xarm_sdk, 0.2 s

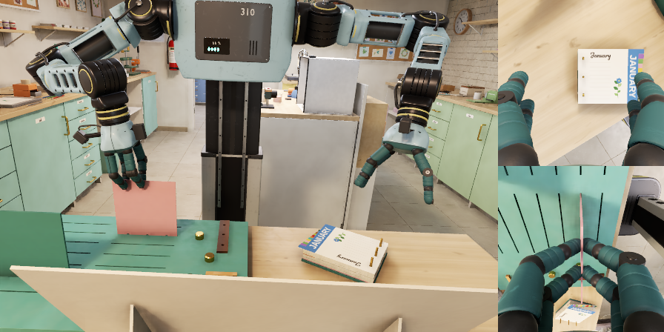R 382 -196 154, -4 17 -98, -100 0 4, 0, tips 18 -5 129, 19 7 130, -19 7 130, -19 -5 131. L 426 347 180, 36 -23 -91, -54 -84 0, 112, tips 18 66 131, 19 -66 131, -19 -66 131, -19 66 131. Base. Camera 1062 40 441, -94 2 -33, 0 100 4
right.set_servo_cartesian([382.0, -195.8, 154.2, 177.6, 10.0, -90.4])
right.set_gripper_position(0)
right.move_thumb(18.5, -4.8, 129.4)
right.move_index(18.6, 6.7, 130.3)
right.move_middle(-18.6, 6.7, 130.1)
right.move_ring(-18.6, -4.9, 130.6)
left.set_servo_cartesian([426.4, 347.4, 180.1, -180.0, -25.0, -32.9])
left.set_gripper_position(850)
left.move_thumb(18.4, 66.3, 131.4)
left.move_index(18.6, -65.7, 131.1)
left.move_middle(-18.6, -65.9, 131.0)
left.move_ring(-18.6, 66.3, 130.9)
base.move(0.0, 0.0, 0.0)

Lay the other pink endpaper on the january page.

right.set_servo_cartesian([382.8, -196.3, 184.8, 177.6, 10.0, -90.3])
right.move_thumb(18.5, 13.8, 117.7)
right.move_index(18.6, -24.6, 107.8)
right.move_middle(-18.6, -23.7, 108.5)
right.move_ring(-18.6, 27.1, 106.9)
left.set_servo_cartesian([426.4, 347.5, 180.1, -180.0, -25.0, -32.9])
left.move_thumb(18.4, 65.9, 131.6)
left.move_index(18.6, -66.1, 131.0)
left.move_middle(-18.6, -65.8, 130.6)
left.move_ring(-18.6, 65.9, 130.8)
base.move(0.1, -0.2, 0.0)
